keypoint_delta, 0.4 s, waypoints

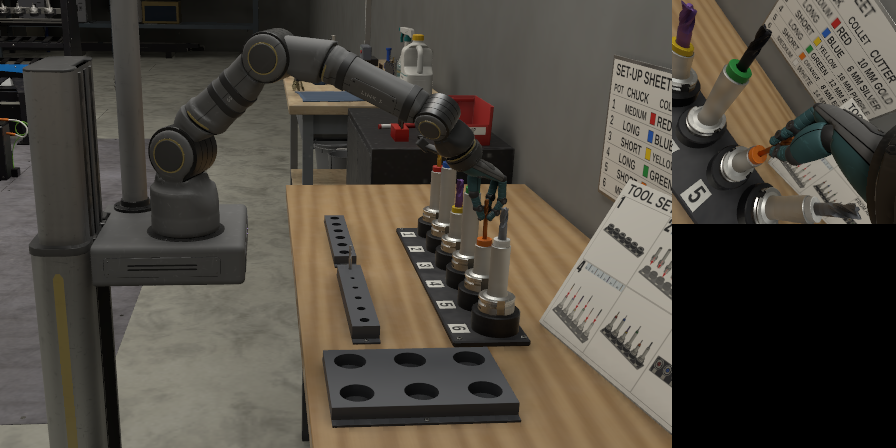R 280 425 1422, 4 100 1, 94 -4 32, 0, tips 13 32 105, 21 43 106, 6 45 106. Base. Camera 616, 1 30 95, 100 -2 0

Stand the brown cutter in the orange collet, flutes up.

R502515501t500505498i499498500m500497499
